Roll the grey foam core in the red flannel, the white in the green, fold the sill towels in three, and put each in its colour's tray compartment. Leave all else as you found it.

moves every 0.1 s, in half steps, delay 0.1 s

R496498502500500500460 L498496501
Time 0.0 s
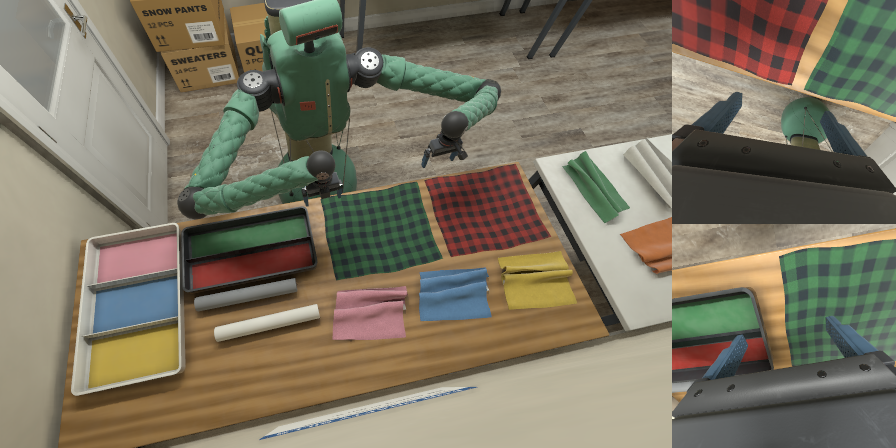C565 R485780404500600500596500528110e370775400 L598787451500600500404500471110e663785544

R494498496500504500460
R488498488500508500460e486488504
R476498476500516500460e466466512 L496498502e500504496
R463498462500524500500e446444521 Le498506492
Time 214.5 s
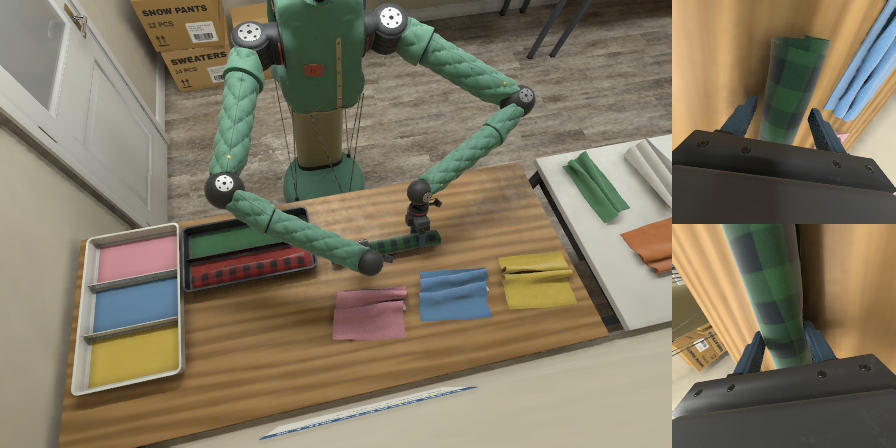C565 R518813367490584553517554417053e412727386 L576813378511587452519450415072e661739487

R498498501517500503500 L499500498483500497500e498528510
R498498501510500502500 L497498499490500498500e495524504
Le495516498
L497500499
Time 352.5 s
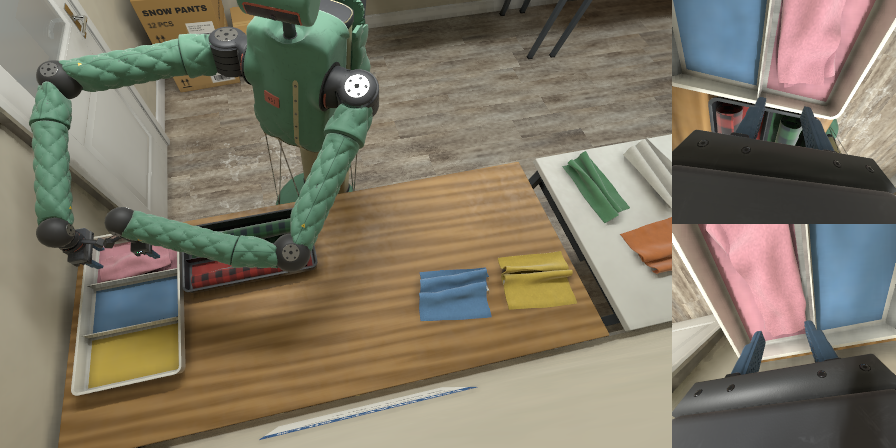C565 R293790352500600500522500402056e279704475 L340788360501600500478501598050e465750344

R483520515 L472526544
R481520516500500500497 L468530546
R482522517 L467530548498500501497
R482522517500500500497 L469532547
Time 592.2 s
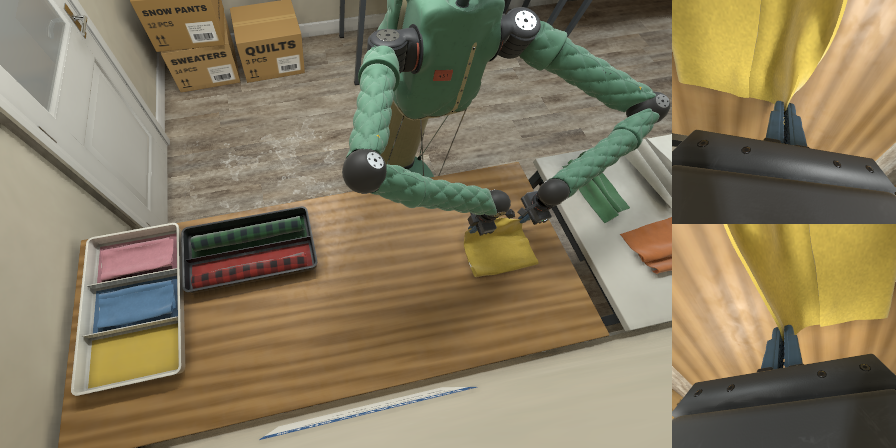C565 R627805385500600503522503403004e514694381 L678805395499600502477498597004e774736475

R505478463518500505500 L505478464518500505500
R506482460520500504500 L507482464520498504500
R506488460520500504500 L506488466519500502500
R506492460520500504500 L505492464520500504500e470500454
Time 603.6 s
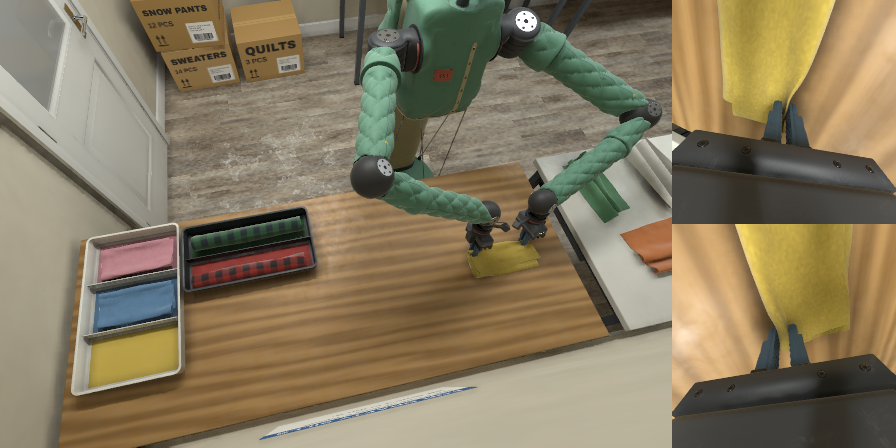C565 R630819367508595469521468407014e519698379 L681818377507595468479533592007e772742473

R501500497497498499494 L500500496497500499500
R501500497497500499494 L498502496497500499500
R499500498497500499494 L499502498498500501490
hold
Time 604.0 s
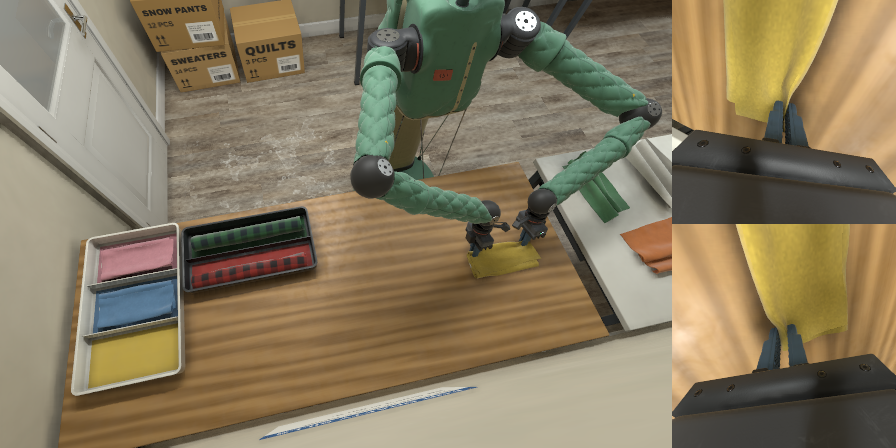C565 R631819366508594467521466408012e520699379 L681818376508594466479535591006e772742473

L498502501
hold
hold
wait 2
R497494499503500501500 L499496498502500499500
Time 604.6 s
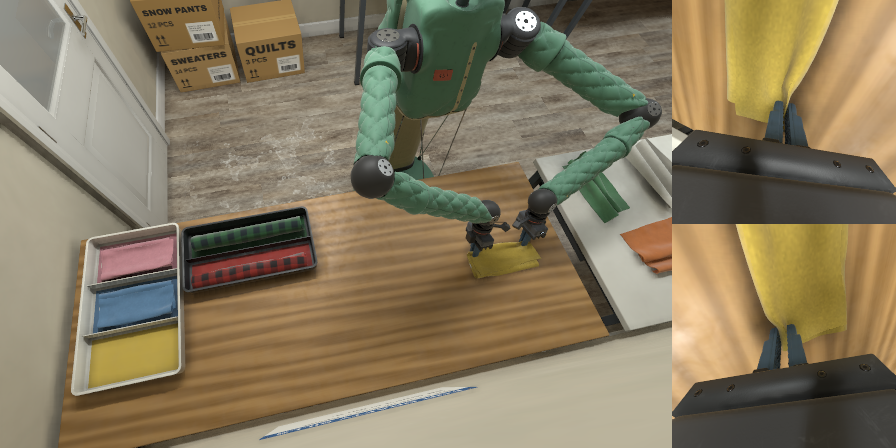C565 R631819366508594466521465409011e520699379 L681818376507594466479535591006e772742474

R497484495505500502500 L499488498504500500500
R499470489510502502500 L499476494509500500500
R500460487512502503500 L500462491512500501500
R500448487515500504500 L499448489514500502500
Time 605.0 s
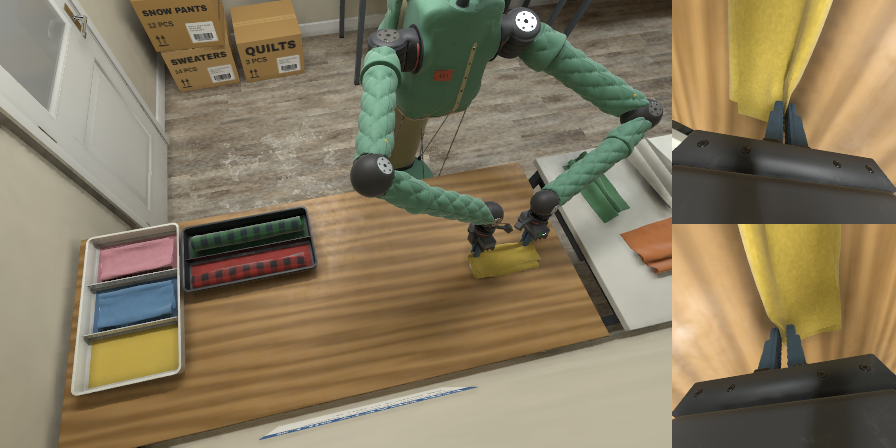C565 R631816364507595471521470407009e519697380 L681815375507595470479531593005e771741472

R499444489517500503500e502476504 L499444489517500503500
R500440485517500503500 L500440485519500502500
R497442484518500505500 L497442484520498504500e481474465
R495444485518500505500 L495442485517498503500e481472465
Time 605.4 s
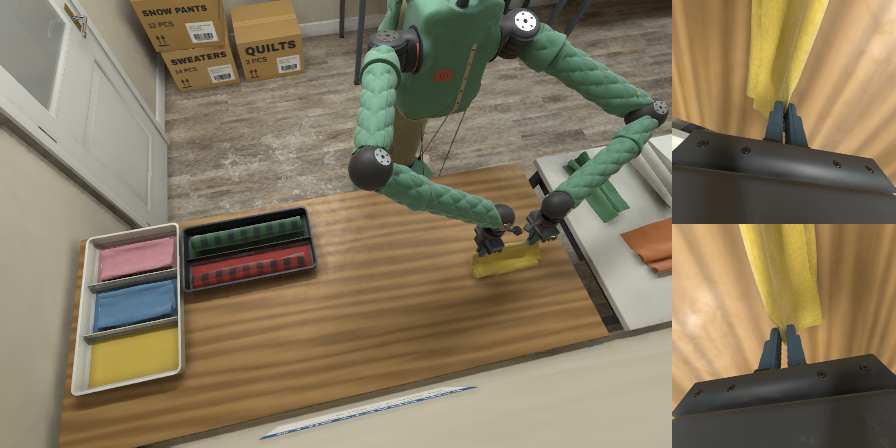C565 R631805361504598482522481404009e518690381 L681804372505598481478519596005e770736468

R493442485517500503500 L493442485517500503500
R489446490514500502500 L489446490514500502500
R486440489510500502500 L486442489512500501500
R484440490508500503500 L485440492510500502500
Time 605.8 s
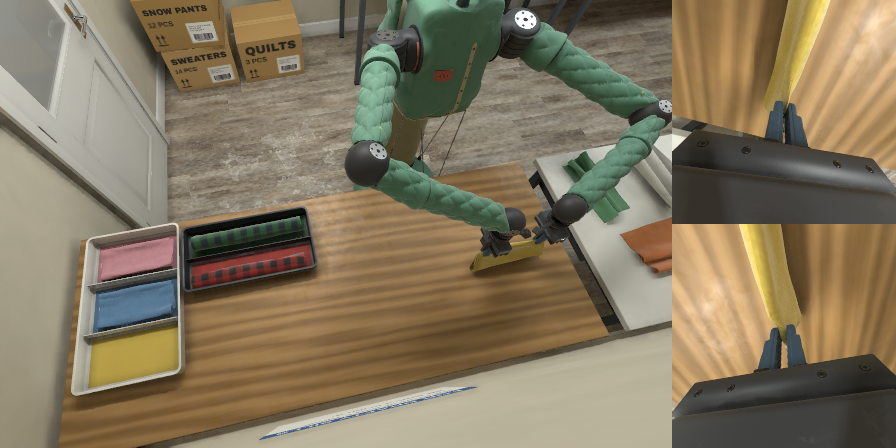C565 R630792358502600494522493403009e514685382 L680792369502600493477507597005e767729462

R483442492507500501500 L483440492507500501500
R481442493507500501500 L481442493505500502500
R480442494505500502500e492484506 L479440492504500500500
R482444495e495482504 L480444496504500500500e480478472
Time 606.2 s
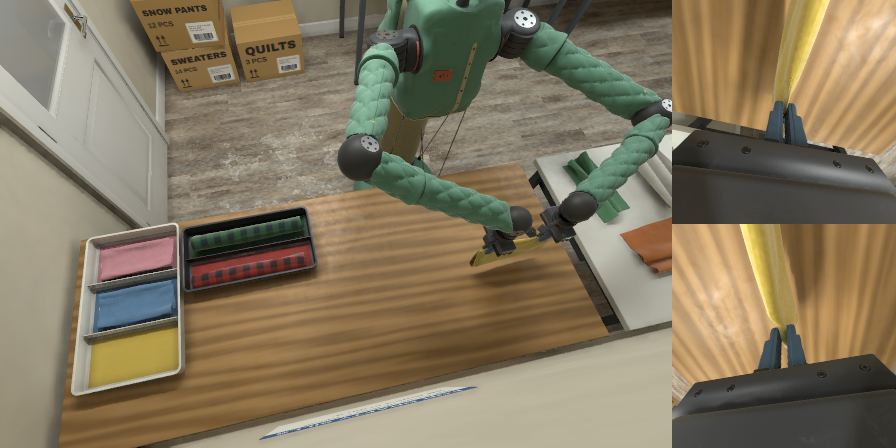C565 R627782356501600498522498403009e511682384 L677781367501600497477503597005e765726459

R486452498503500501500e497488504 L481450498504500500500
R488464499504500500500 L487462500504500500500
R489474501 L490476498
R494484501 L495486498
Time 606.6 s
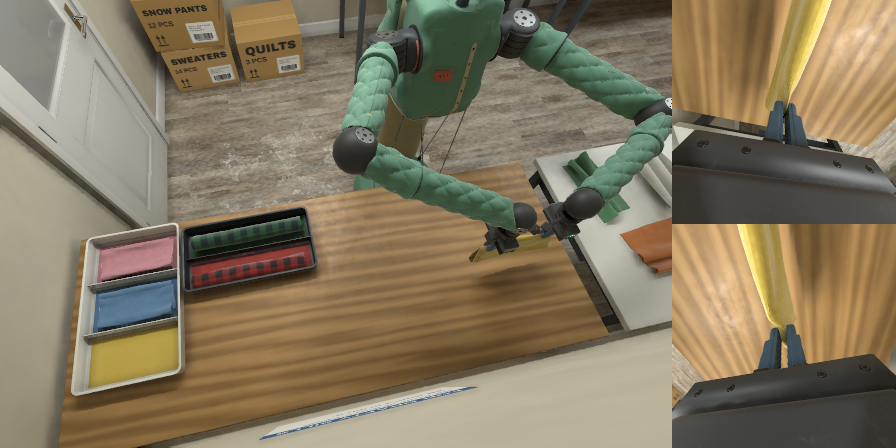C565 R624773355501600500522500403009e508677385 L674773366501600499477501597005e763722455

hold
hold
L499496503
R496498502
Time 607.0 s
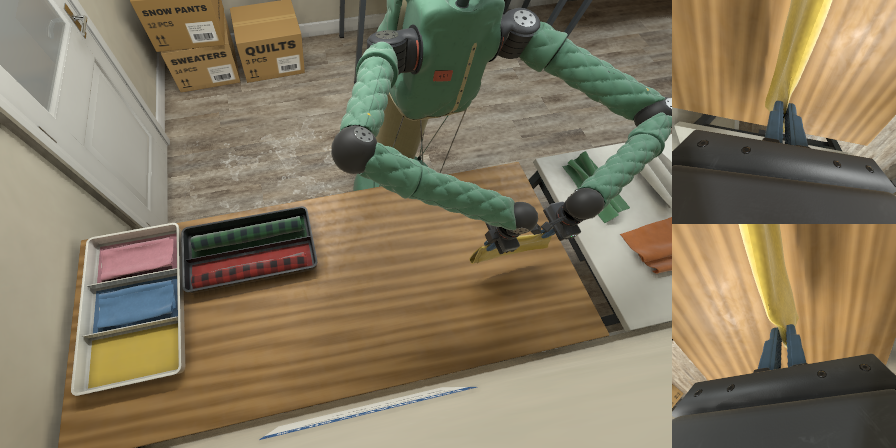C565 R624772355500600501522500403009e507677386 L673772366501600500477501597005e762721455

hold
hold
R496498502
hold
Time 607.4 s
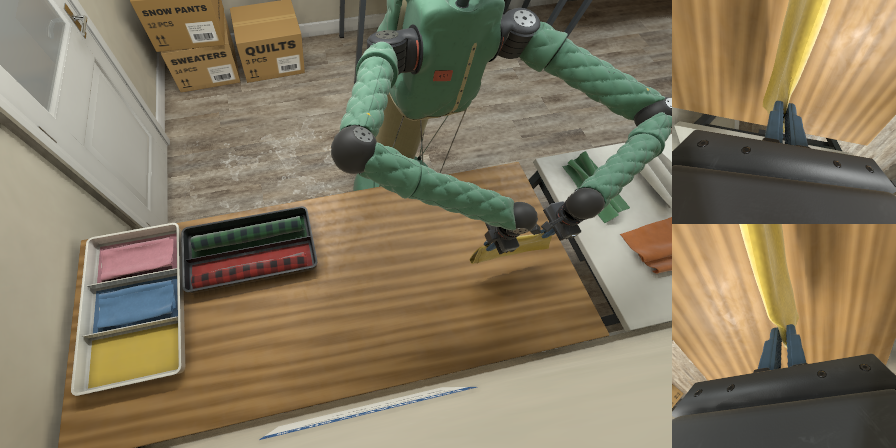C565 R624772355500600501522500403009e507677386 L673772366501600500477501597005e763721455

hold
hold
hold
hold
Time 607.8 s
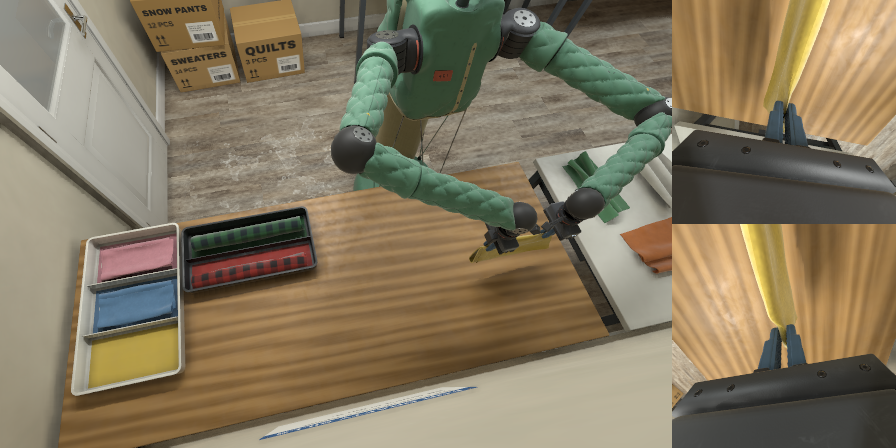C565 R624773355500600501522500403009e507677386 L673772366501600500477501597005e763721455

hold
hold
B501497499
B503492496
B505485493
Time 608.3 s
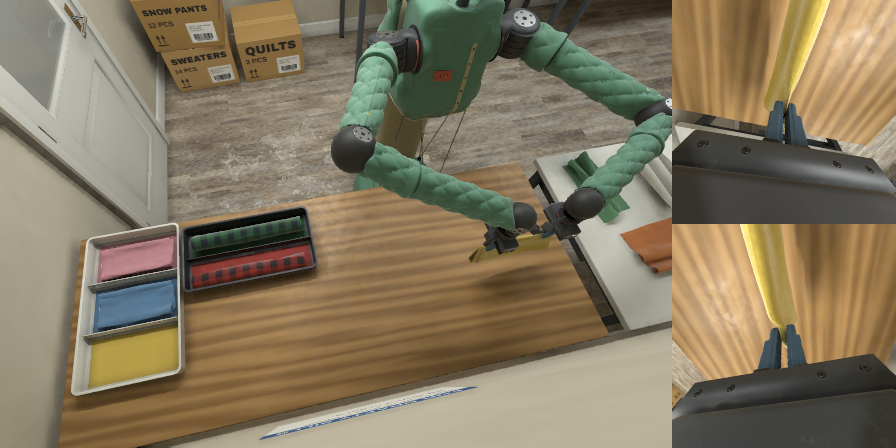C565 R623772355500600500522500402009e506677386 L673772366501600499478501597005e762721454

B507478490
B509471486
B511464483
B513458480
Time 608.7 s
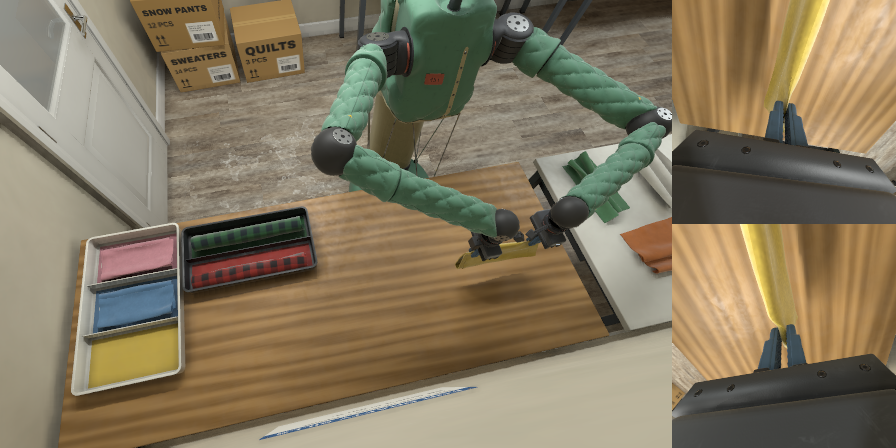C565 R607773349500600501519500402009e493677384 L658772358501600500481501598005e751721444

B515452477
B516448475
B517443473
B518438471
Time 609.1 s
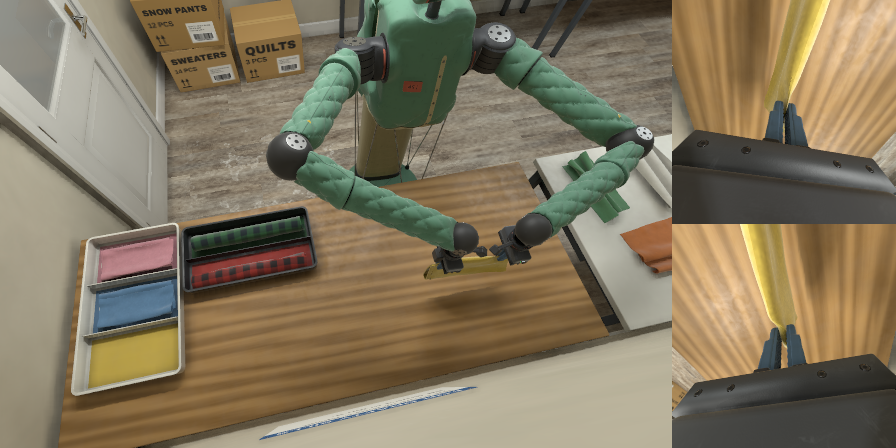C565 R577773338500600500512500401009e467677381 L627772344501600500487501599005e728721426

R496498502 B519435469
B520432467
B521430466
B521429466
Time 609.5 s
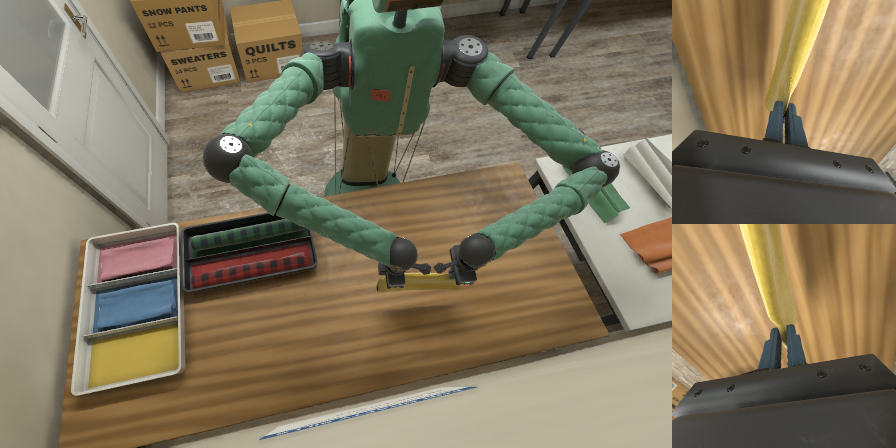C565 R533773327501600500503500400009e429677380 L584772328501600500496500600005e693721402

B521428466
B521428466
B521430466
B521430466
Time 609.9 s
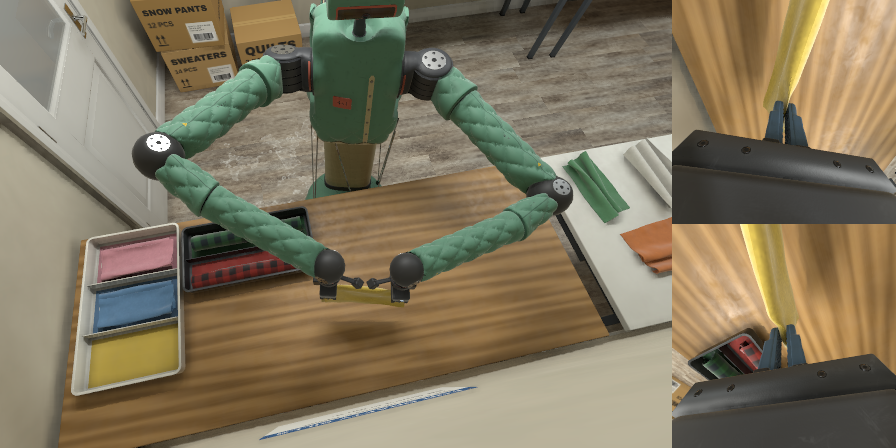C565 R486773320501600500494500400009e388677382 L537772316501600500506500600005e653721379

B520432468
B519434469
B518438470
B517444473
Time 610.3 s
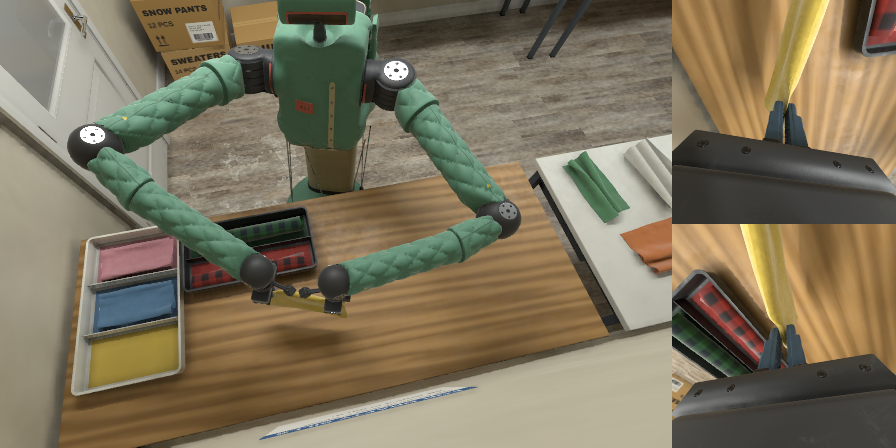C565 R441773317501600500485500401009e348677388 L491772308501600500514500599005e611721360

B516446474
R504498503501500502500 B514453478
R504496503 B513459480
B511464483
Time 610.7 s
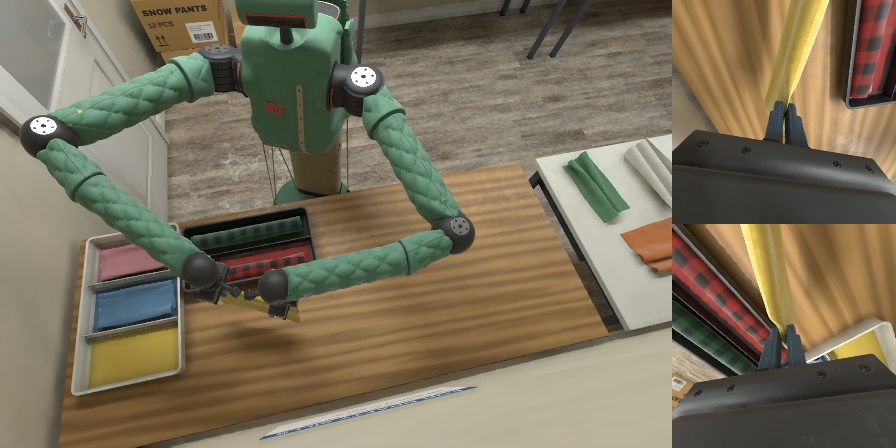C565 R406773318501600501478501402009e318677395 L456772306501600499521500598005e579721348

B509471486
B507477489
B505484492
B503491496
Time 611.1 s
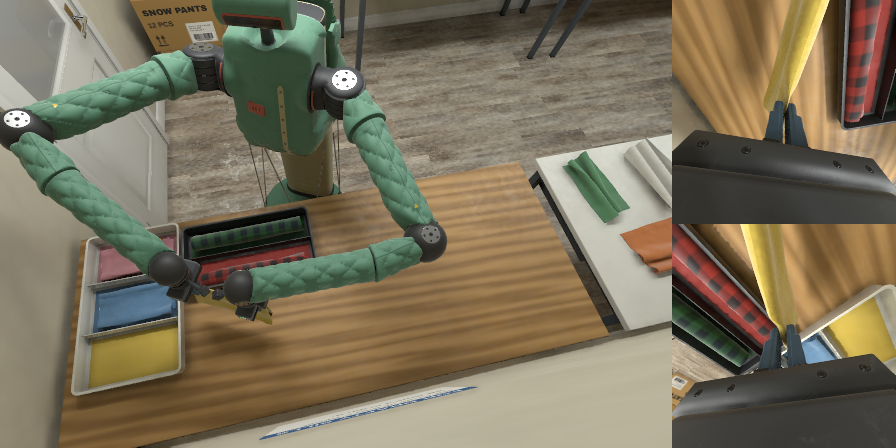C565 R387773319501600501474501403009e300677400 L437772305501600499525500597005e559721342

hold
hold
hold
hold
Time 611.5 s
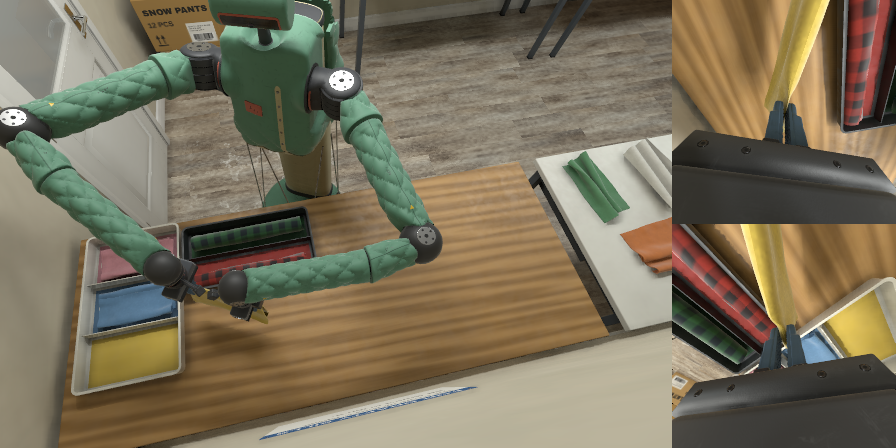C565 R386772319500600501474501404009e297677401 L435772305501600499526500597005e555721341

hold
hold
hold
R491496495500498500500 L493496499500498500500
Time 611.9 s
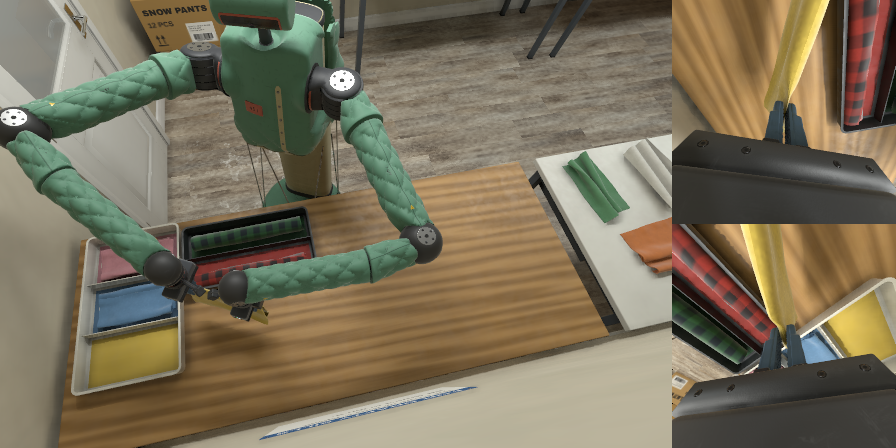C565 R386773319500600501474501404009e297677401 L435772305501600499526500597005e555721341

R482496486500496500500 L485496492500496500500
R468498473500494500500 L472496482500494500500
R455500461500492500500 L460494477500492500500
R446498450500488500500 L449494471498490501500
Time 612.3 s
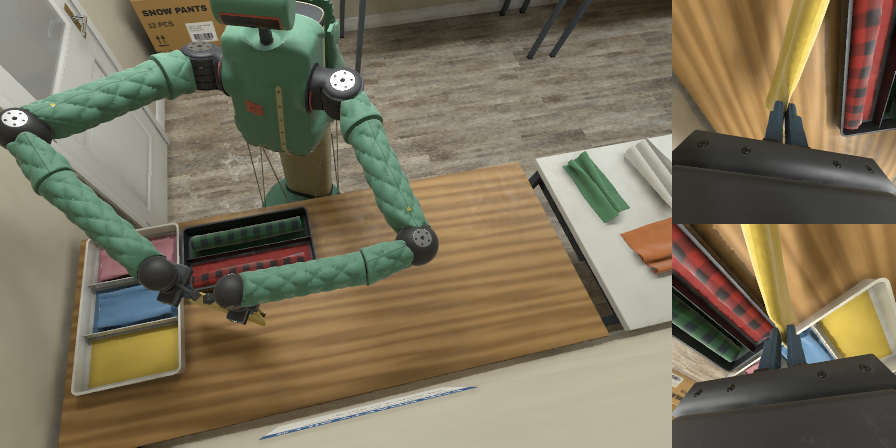C565 R381773315500600501477501403009e297678401 L431772302501600500522500598005e552721340

R443496445497486499500 L442496470498488501500
R441494444497486499500e507522486 L441496468498488501500
R442496446498488501500 L444496469500488500500
R443494443498488501500 L445496468500486500500
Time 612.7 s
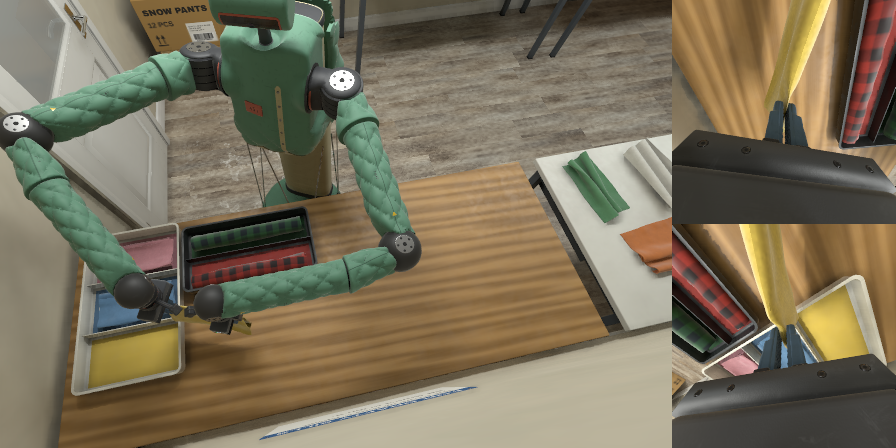C565 R370773303501600501486501401009e296681401 L420772295500600500514500599005e540722336

R440496442498486501500 L445498466498486501500
R438496443498486501500 L445498466498488501500
R438498447498488501500 L443498467498488501500
R437498450500488500500 L440500471500486500500e417502488
